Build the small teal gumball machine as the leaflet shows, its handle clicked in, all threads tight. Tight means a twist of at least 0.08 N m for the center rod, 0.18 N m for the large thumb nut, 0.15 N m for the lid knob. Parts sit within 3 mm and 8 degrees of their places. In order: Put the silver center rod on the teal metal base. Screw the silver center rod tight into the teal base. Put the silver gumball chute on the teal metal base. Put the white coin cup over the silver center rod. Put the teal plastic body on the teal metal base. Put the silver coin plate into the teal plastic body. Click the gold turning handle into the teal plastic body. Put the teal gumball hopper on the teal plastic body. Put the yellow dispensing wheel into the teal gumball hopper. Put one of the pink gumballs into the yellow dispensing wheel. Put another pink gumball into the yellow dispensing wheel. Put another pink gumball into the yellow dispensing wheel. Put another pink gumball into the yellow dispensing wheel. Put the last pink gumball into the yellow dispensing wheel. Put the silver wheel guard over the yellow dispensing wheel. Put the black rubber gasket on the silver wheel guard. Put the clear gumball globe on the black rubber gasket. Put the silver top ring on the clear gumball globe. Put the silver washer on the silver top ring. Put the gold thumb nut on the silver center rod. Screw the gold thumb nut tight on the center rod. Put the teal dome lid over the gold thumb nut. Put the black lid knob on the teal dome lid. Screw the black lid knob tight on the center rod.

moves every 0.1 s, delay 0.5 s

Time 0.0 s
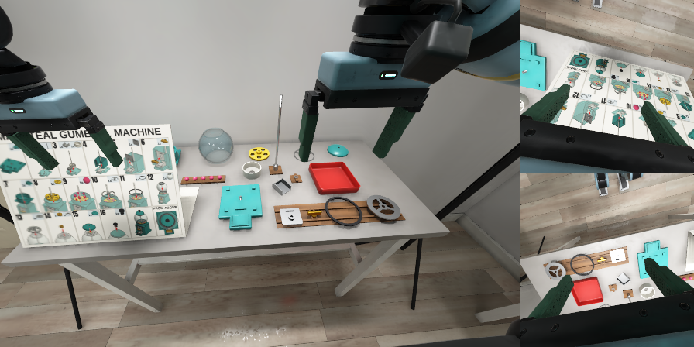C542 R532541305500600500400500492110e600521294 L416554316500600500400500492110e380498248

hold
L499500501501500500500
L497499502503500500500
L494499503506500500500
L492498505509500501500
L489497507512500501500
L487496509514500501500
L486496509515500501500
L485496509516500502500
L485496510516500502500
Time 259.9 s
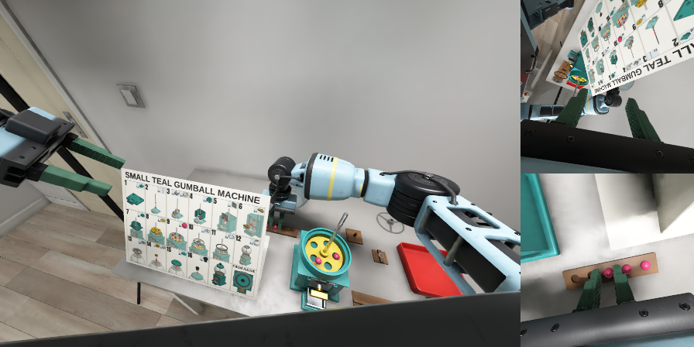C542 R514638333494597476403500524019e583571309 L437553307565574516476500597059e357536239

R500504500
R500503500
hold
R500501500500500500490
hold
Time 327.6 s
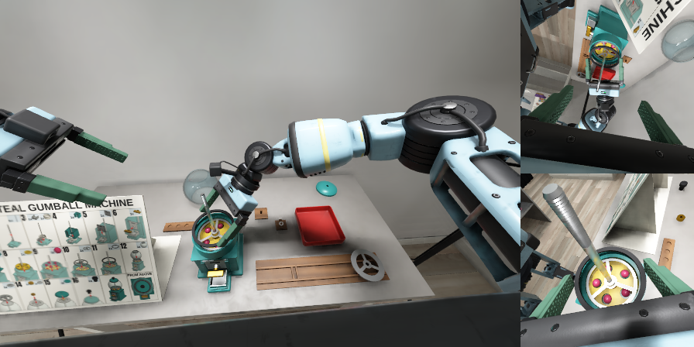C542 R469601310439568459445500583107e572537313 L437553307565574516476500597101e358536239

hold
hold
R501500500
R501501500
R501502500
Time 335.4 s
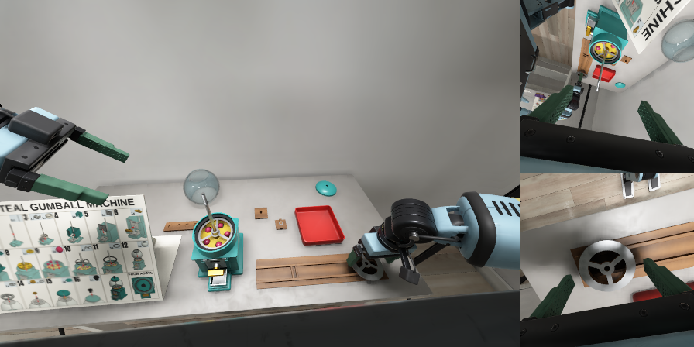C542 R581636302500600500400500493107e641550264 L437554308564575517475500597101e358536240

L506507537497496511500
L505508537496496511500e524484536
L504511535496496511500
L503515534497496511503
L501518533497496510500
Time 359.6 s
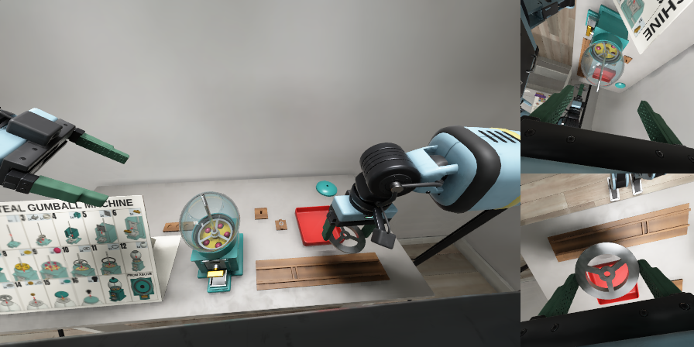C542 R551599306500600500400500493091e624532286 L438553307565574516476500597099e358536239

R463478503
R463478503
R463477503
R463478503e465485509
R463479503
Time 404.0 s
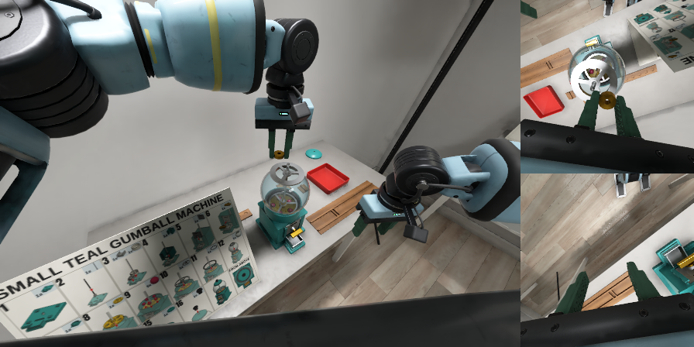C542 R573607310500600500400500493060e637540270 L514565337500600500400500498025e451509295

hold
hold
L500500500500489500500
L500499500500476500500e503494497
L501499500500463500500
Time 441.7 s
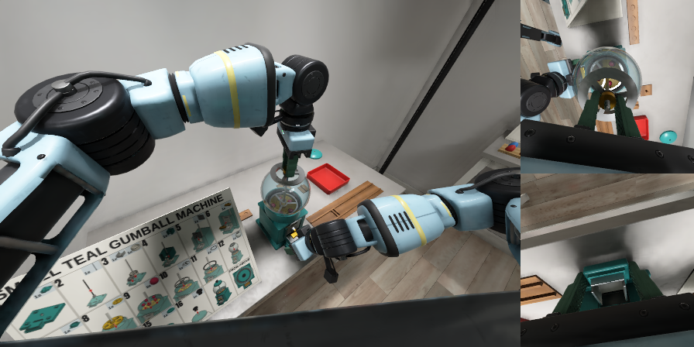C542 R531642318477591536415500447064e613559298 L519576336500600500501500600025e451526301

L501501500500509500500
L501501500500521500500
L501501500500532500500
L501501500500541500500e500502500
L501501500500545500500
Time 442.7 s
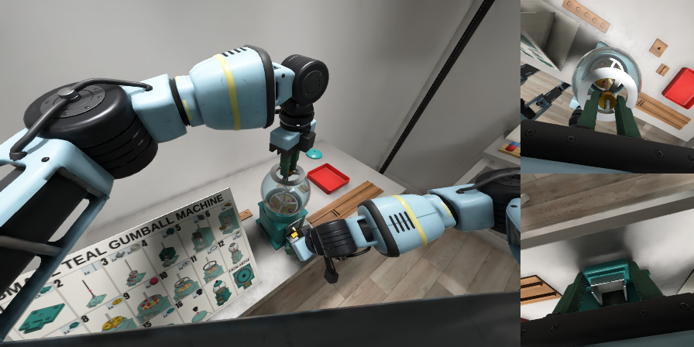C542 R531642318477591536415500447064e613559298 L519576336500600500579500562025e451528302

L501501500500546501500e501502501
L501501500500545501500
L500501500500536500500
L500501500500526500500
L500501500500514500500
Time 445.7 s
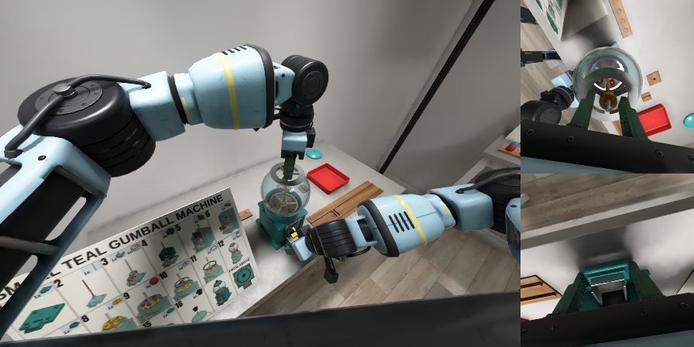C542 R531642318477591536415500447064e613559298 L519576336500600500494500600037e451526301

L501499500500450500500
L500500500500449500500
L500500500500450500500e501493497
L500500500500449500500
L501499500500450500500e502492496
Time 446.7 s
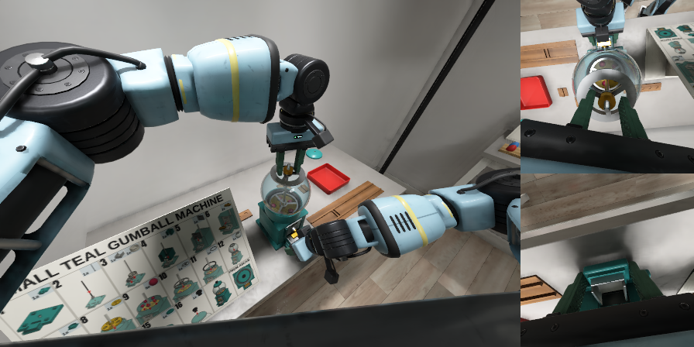C542 R531642318477591536415500447064e613559298 L519576336500600500412500452037e452519298

L500500500501449500500
L501500500501454500500
L501500500500471500500
hold
hold
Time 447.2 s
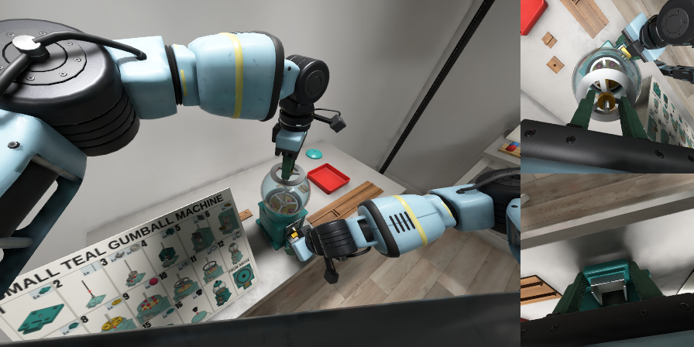C542 R531642318477591536415500447064e613559297 L519576336500600500480500402037e454514296

hold
L500500500500500500476
hold
hold
hold
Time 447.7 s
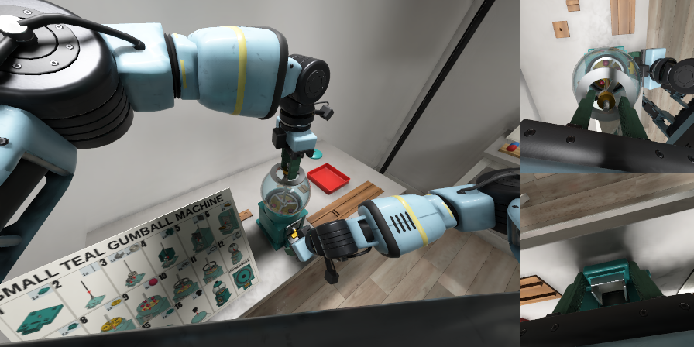C542 R531642317477591536415500447064e613559297 L519576335500600500525500403037e455512295

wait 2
L501500499500508500500
L501500500500518500500e500501500
L501500500500527500500
L500500500500534500500
L500500500499538500500
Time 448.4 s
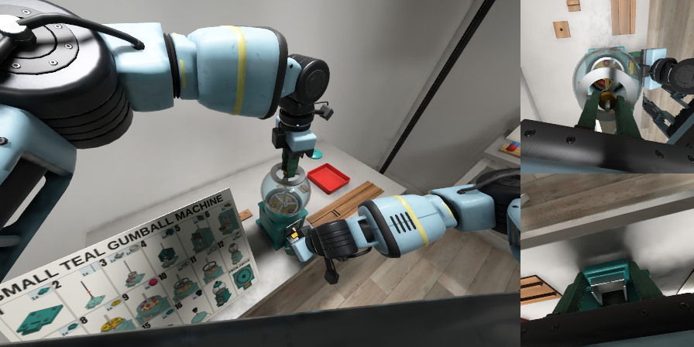C542 R531642317477591536415500447064e613559297 L519576336500600500525500403025e454512295

L501500500499538500500e498505503
L500500500500538500500
L500500499500538500500
L500500500499538500500
L501500500499538500500e499506501
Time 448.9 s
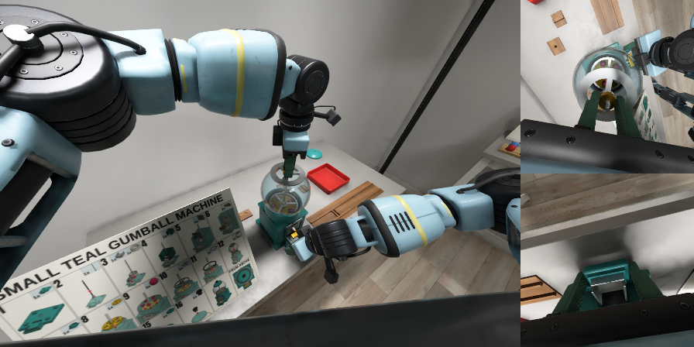C542 R531642318477591536415500447064e613559298 L519576336500600500480500402025e453515297

L501500500500537500500
L501500499500537500500
L500500500500538500500
L501500500500538500500e499504501
L501501500499538500500
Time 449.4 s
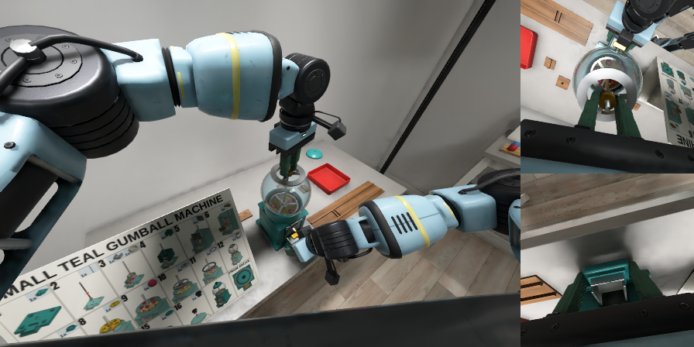C542 R531641317477591536415500447064e613559297 L519576335500600500416500446025e452518298

L501501500499539500500
L501501500500538500500e499504502
L501501500500538500500
L501501500500538500500
L501501500500537500500
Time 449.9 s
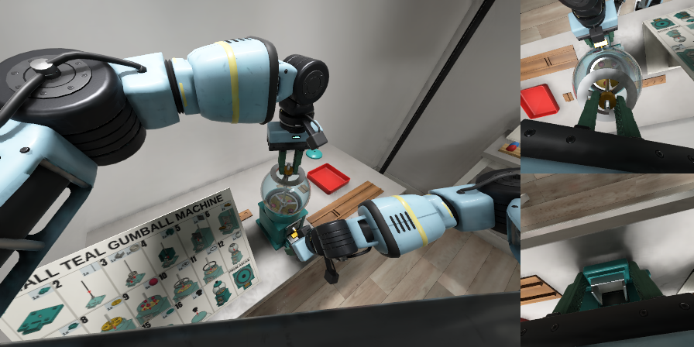C542 R531642318477591536415500447064e613559298 L519576336500600500400500507025e452521299

L501501500500531500500e500502500
L501500499500522500500
L501500499500512500500
hold
hold
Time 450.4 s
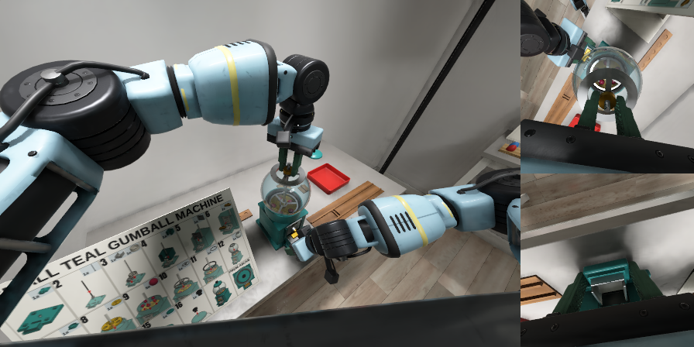C542 R531642318477591536415500447064e613559297 L519576336500600500429500570025e451524300

L501500500500504500500
L501500500500509500500
L501500499500513500500
L501500499500517500500
L501500499499519500500
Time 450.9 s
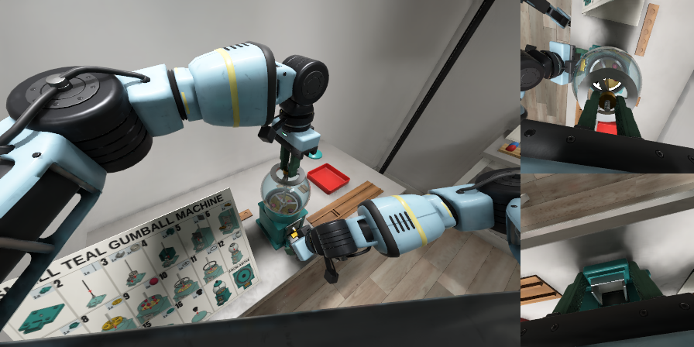C542 R531642318477591536415500447064e613559298 L519576336500600500451500587025e451524300

L501500500499518500500
L501500500500515500500
L501500499500511500500
L501500499500506500500
hold
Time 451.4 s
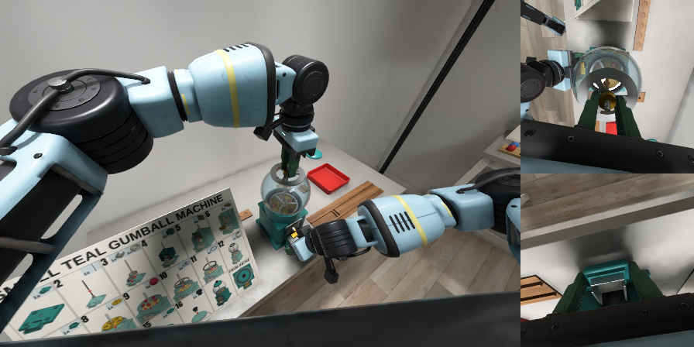C542 R531642318477591536415500447064e613559298 L519576336500600500470500596025e451526301

L501500499500501500500
hold
L501500499500501500500
L501500499500505500500e500497499
L501500499500509500500
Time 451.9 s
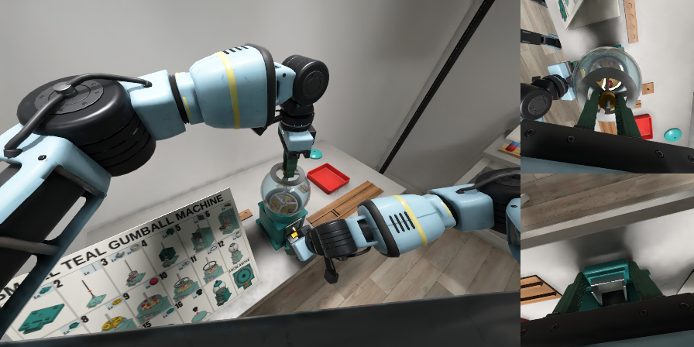C542 R531642318477591536415500447064e613559298 L519576336500600500490500599025e451526301

L500500499500514500500
L500501499499518500500
L501501499499520500500
L501500499500520500500
L500500499500520500500
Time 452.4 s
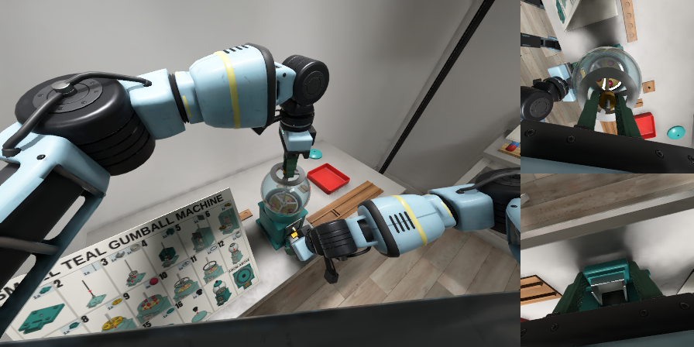C542 R531642318477591536415500447064e613559298 L519576336500600501497499600025e451526301

L500500500500520500500e500500500
L500500499500520500500
L500500499500520500500
L500501500499521501500
L500501500499520501500
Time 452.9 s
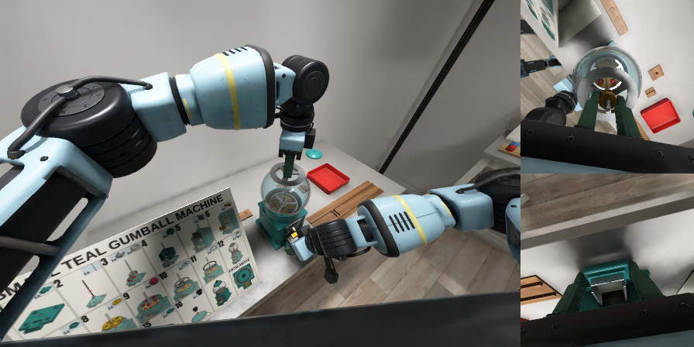C542 R530642318477591536415500447064e613559298 L519576336500600500532500595025e451528301

L500500500500515500500
L500500500500511500500
L500500500500506500500
hold
hold
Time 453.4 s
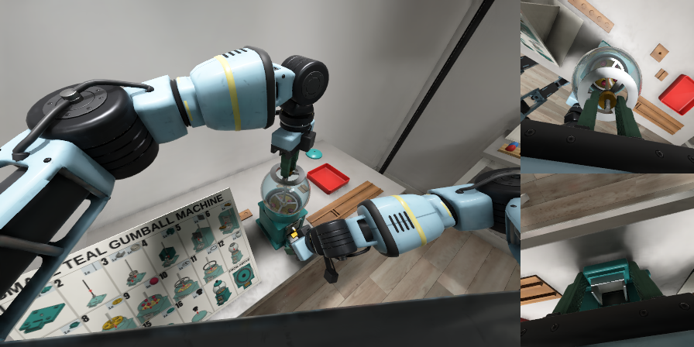C542 R531642318477591536415500447064e613559298 L519576336499600500565501576025e451529302

R501500500500500500518 L500500500500501500514
hold
L500500500500500500500
hold
R499500500
hold
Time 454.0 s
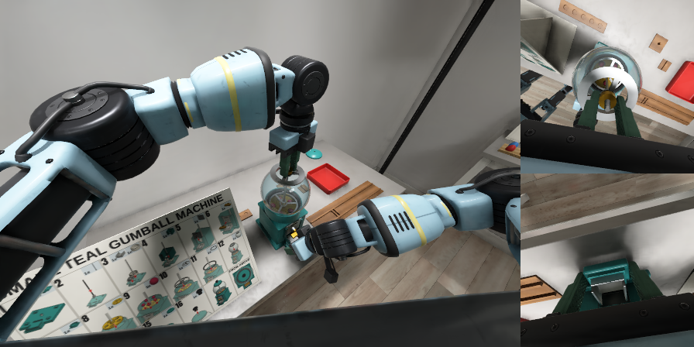C542 R531642318477591536415500447064e613559298 L519576336500600500572500569025e451529302

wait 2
R500499499 L500498500
R500498499 L500495500
R501496499 L500490500e501491498
R502495498500500500504 L500487500500500500504
R502493497 L498483500
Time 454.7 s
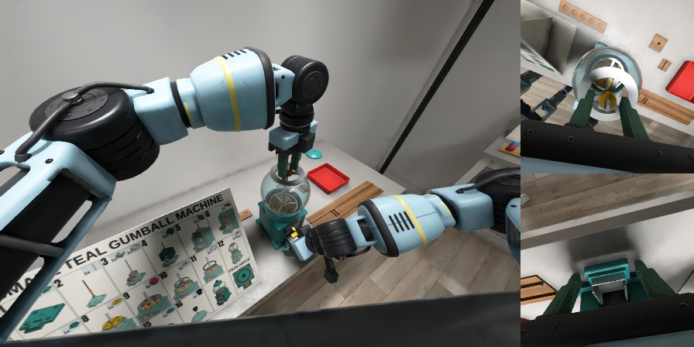C542 R531642318477591536415500447082e613559298 L519576336500600500573500569039e451529302

R502491497 L495482500
R503489496 L487484500
R505488495499501499500 L478488499
R506487495 L470491499
R508485495498502499503 L463494499500500500504e463495500
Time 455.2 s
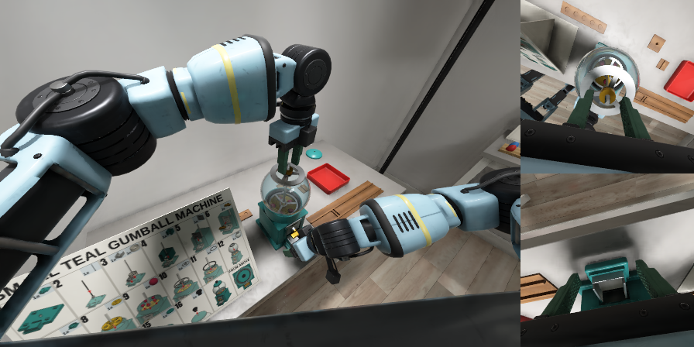C542 R531639317477591536415500447086e614558297 L519570336500600500573500569043e451525300

R510484494497503498500 L459496499
R512483495497503498500 L458497498
R514482494496504498500 L458498496
R516482493495505498503 L458499495500501500500e460500492
R518482493495506497495 L458500492500502500500
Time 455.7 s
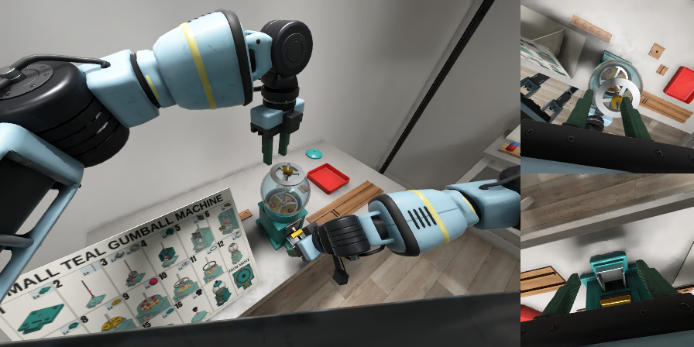C542 R534632314479591535414500449086e618553294 L506564335500600500573500569047e438522300

R519482494495506497500 L458501488499502500503
R518485495494506497500 L459504486499502501500
R519485497494506498500 L459504485500503501500e461503484
R519486498494506498500 L460504484500503500495
R519488498494507498500 L460504484499503500500
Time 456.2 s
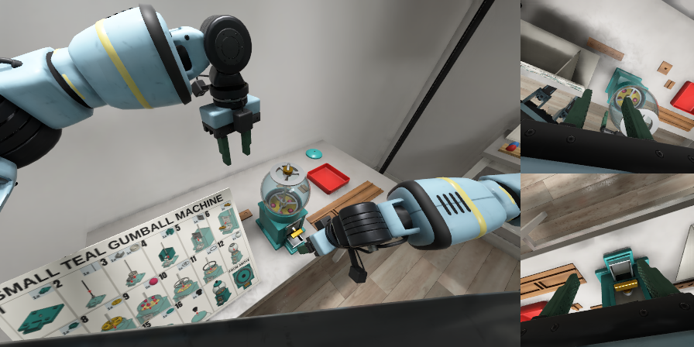C542 R542623311485595529410500456088e623546289 L482563333500600501574499568047e415523297

R518490499494507498500 L460503484499503500500
R519492500494507498500 L460503485e467505476
R520492501494508498500 L460503485500502500500
R519492501494508498500 L460503485500503500500
R519493501494507498500 L460504484499503501500
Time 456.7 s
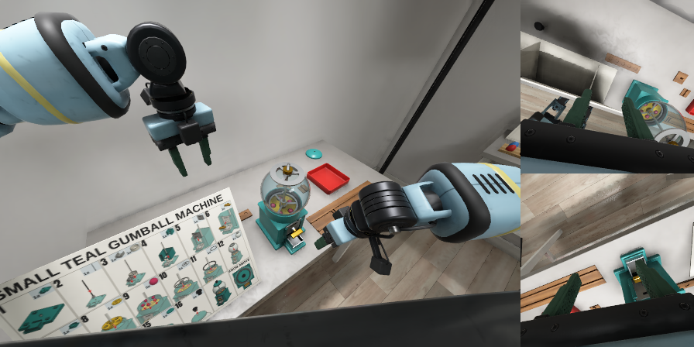C542 R554614309493598519405499468084e630542282 L458566324500600500577500563045e394526288

R518493501494507498500 L461503485499503501500
R516493501495506498500 L462503485500503500500
R514494501496505499500 L462503485500502500500e477507468
R511495501496505499500 L465503486500502500500
R509496500497504499500 L471502488500502500500
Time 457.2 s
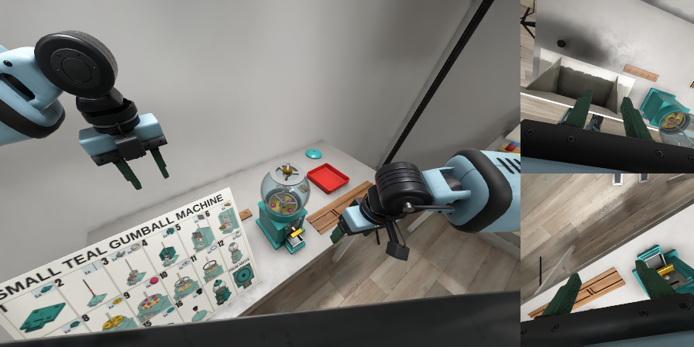C542 R563610309497600509402499481084e635541275 L438567317500600500580500560045e376530274

R507497501498503499500 L479502492
R505498501 L486501495499501501500
hold
L498500499
L500500500
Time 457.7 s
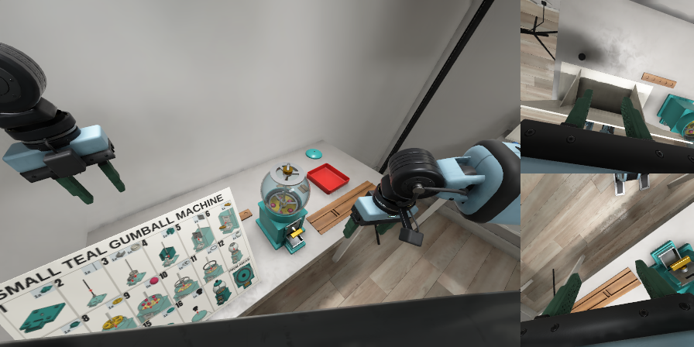C542 R571607310500600501400500491084e637540271 L417569309500600501583499556045e364535258

L500500500
hold
B497505500
B493513500
B488521499
B485526499
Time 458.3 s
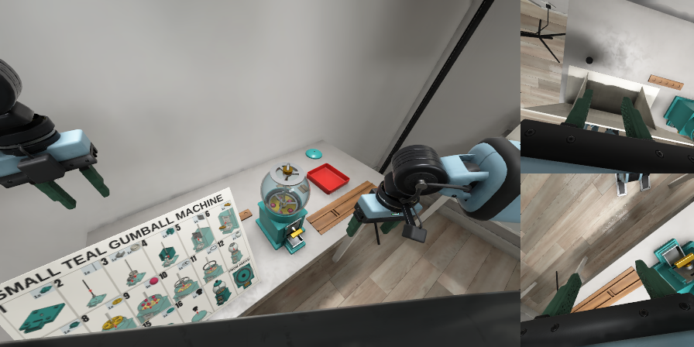C542 R571607310500600500400500492084e637540271 L415569308500600500583501555045e363536255

B484527499
B486525500
R502501501 B489519500
B494511500
hold
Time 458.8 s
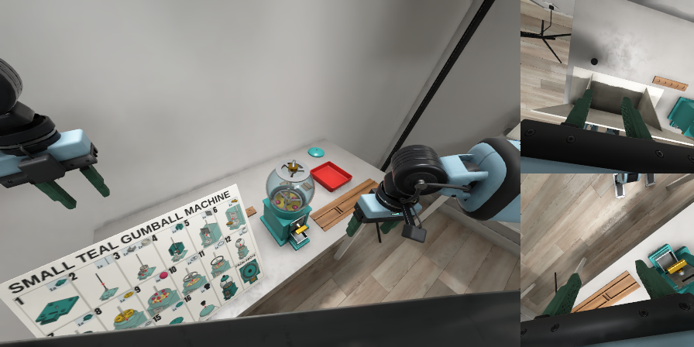C542 R571607310500600500400500492084e637540271 L415569308499600500583501556045e363536255

hold
hold
hold
hold
hold
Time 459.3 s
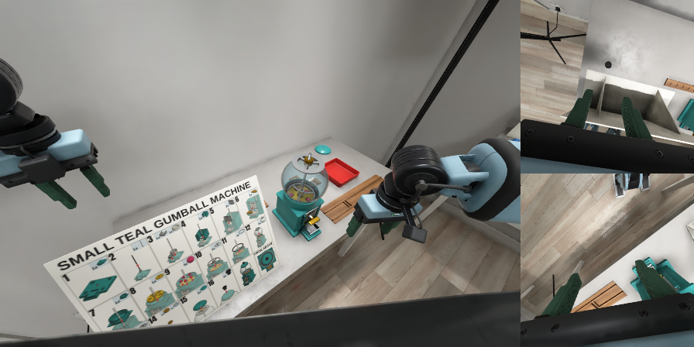C542 R572606310501600501400501492084e638540271 L415569308500600500583500555045e364536256

hold
hold
L500504500
L499509500
L499516500
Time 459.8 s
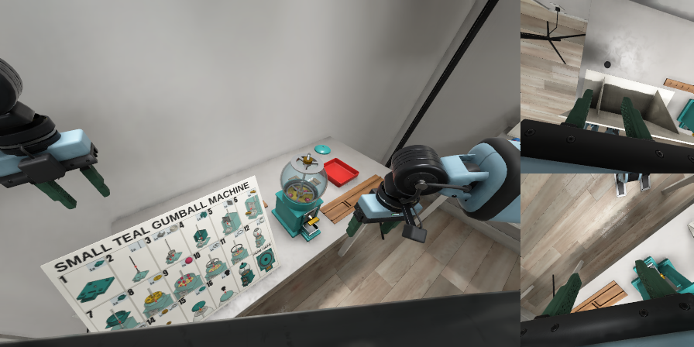C542 R572607310500600500400500492084e637540271 L415569308500600500583500555045e363536255

L500521500
L500528500
L500533501
L500535501
L500535500
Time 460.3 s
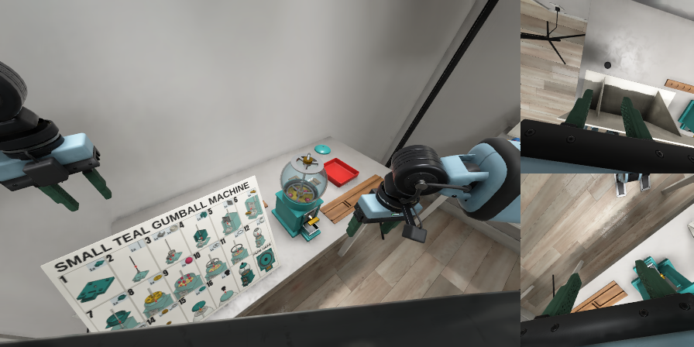C542 R572607310500600500400500492084e637540271 L415573308500600500583501555045e362537255

L500536500
L500536500501500500503e499508498
L500535500
L499535500500500500497
L499535500
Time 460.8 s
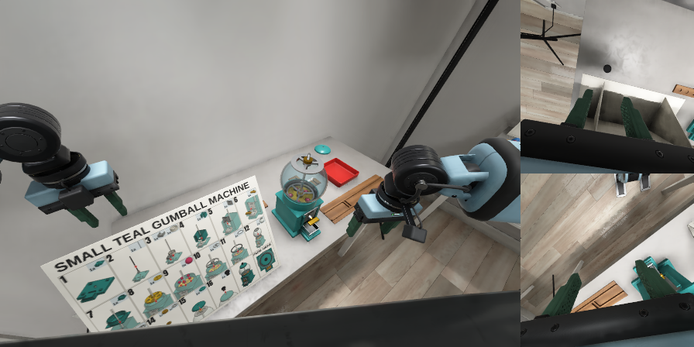C542 R572607310500600500400500492084e637540271 L415591308500600500583501555045e361544253

L500534500500501500495
L500529500
L500525501501500500500
L499518501
L499511500
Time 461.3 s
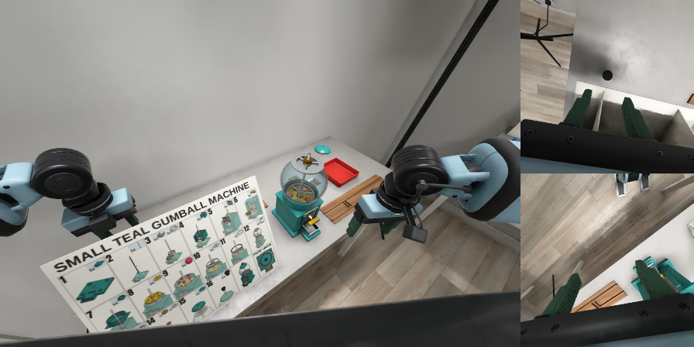C542 R572606310500600500400500492084e637540270 L414610308499600499583501556043e361549253

L500505499
hold
hold
hold
L500501501
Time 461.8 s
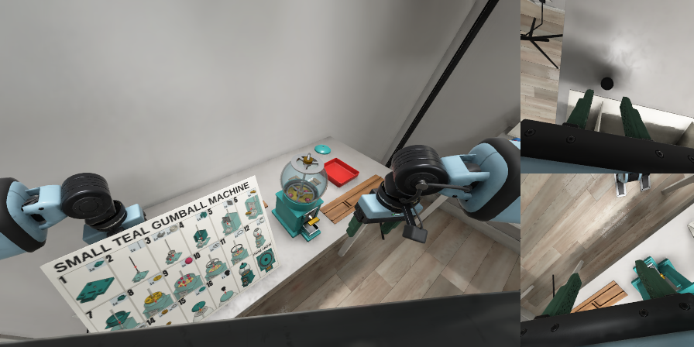C542 R572606310500600500400500492084e637540270 L414622308499600500583500555042e362553254

L500504501
L500508500
L500511500500500500503
L501514500
L501515500500500500497
L500516500
L500516499e502502502
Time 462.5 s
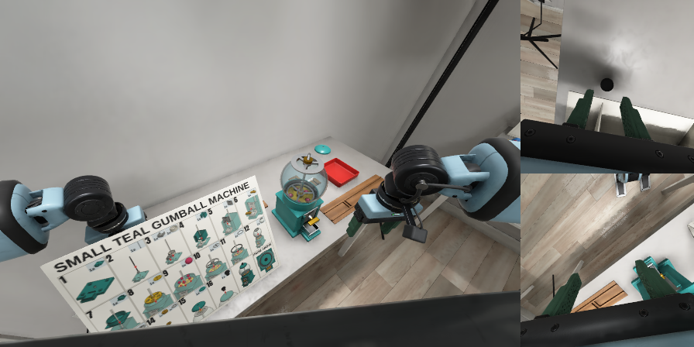C542 R572607310500600500400500492084e637540270 L414624308499600500584500555042e362554254

L500516500
L500515501
L500516499
L501512500500500500503
L500508500
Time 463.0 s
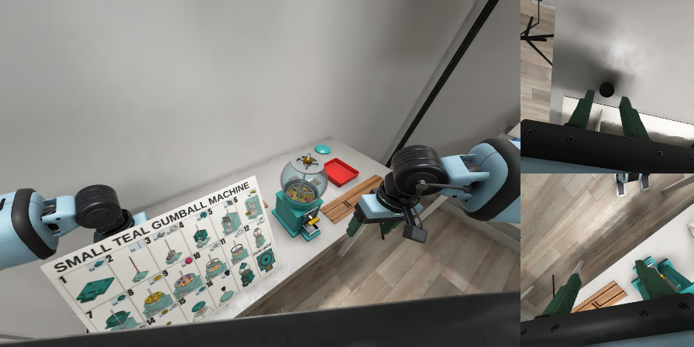C542 R572607310500600500400500492084e637540270 L414632308499600500584501555040e363557255

L500506500500500500496
hold
hold
hold
hold
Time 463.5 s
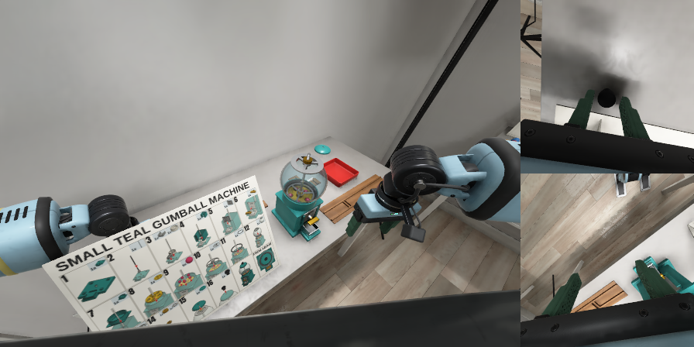C542 R572607310500600500400500492084e637540271 L415640308499600500584501555043e364560257

hold
hold
L500500500500500500503
L500500499500500500497
hold
L499501499
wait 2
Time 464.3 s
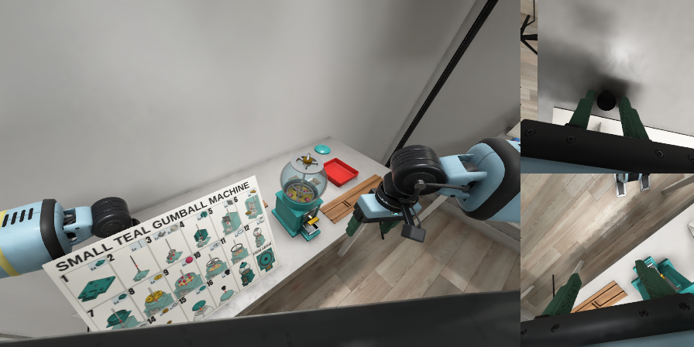C542 R572607310500600500400500492084e637540271 L415641308499600500584501555038e364560257

hold
hold
L500500500500500500503
L500500500500500500479
hold
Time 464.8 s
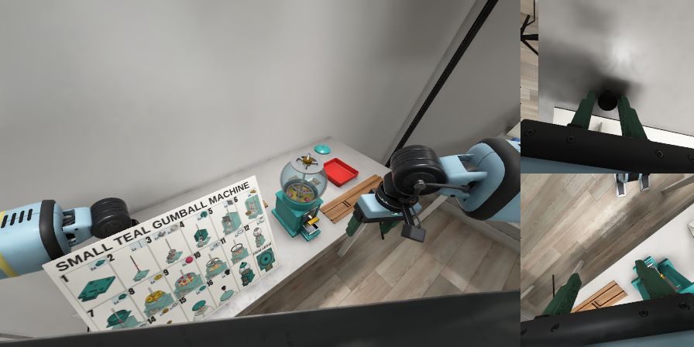C542 R572607310500600500400500492084e637540271 L414641308499600500584501555035e364560257

hold
hold
hold
hold
hold
hold
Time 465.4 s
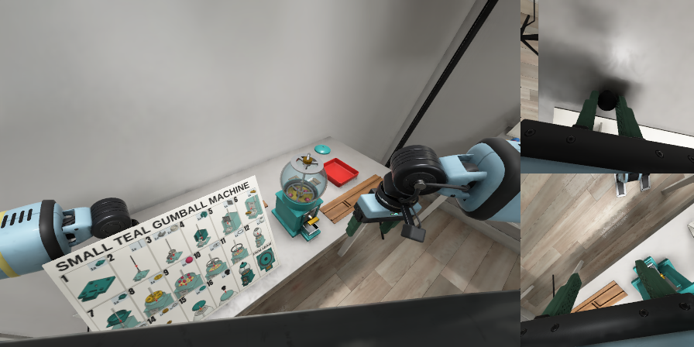C542 R572607310500600500400500492084e637540271 L414641308499600500584501555027e364560257

L500498500
L500494500
L500488501
L500481501
L500473500
L500467500
L500461500
L500458500
L500458500e497484497
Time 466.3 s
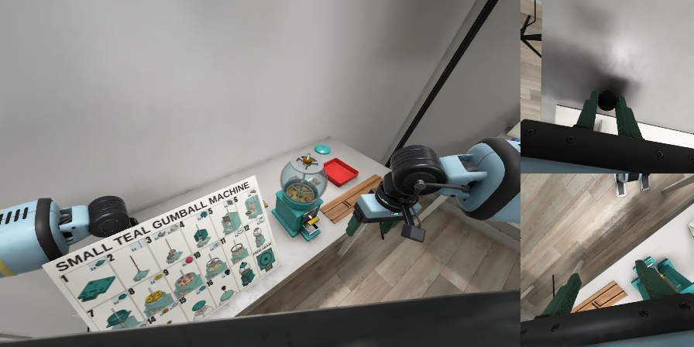C542 R572607310500600500400500492084e637540271 L414636308499600500583501555026e363558256

L500457500
L500457500
L500457500
L500458500
L500458501
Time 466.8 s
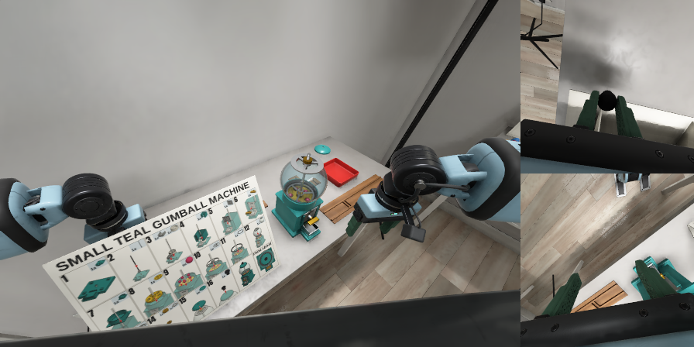C542 R572607310500600500400500492084e637540271 L414617308499600500584500555026e361551253

L500457501
L500458501e502484503
L500458500
L500459500
L500463500
